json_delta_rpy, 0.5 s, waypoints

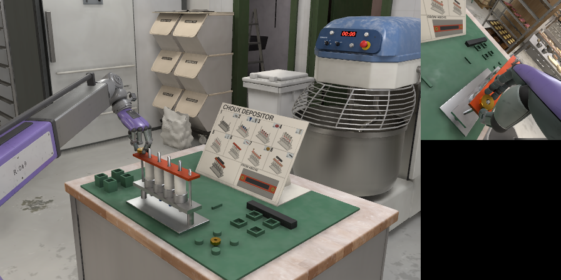R 718 370 1099, 0 0 -100, 22 -98 0, 27, tips 15 26 122, 24 69 123, 6 67 123, -9 32 78, -18 32 70. Base. Camera -36 -784 1550, 65 70 -30, 74 -68 0

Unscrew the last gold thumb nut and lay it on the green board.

{"arm": {"position": {"x": -0.2, "y": 0.2, "z": -0.1}, "rotation": {"roll": 0.0, "pitch": 0.0, "yaw": 28.3}, "grip": 0.10, "thumb": {"thumb_x": 0.5, "thumb_y": 10.1, "thumb_z": -2.5}, "index": {"index_x": -0.5, "index_y": -4.5, "index_z": -0.9}, "middle": {"middle_x": 0.0, "middle_y": -7.2, "middle_z": -1.8}, "ring": {"ring_x": 0.1, "ring_y": -1.9, "ring_z": -7.2}, "little": {"little_x": 1.5, "little_y": -1.5, "little_z": -7.6}}, "base": {"forward": 0.0, "left": -0.2, "turn_left": 0.0}}
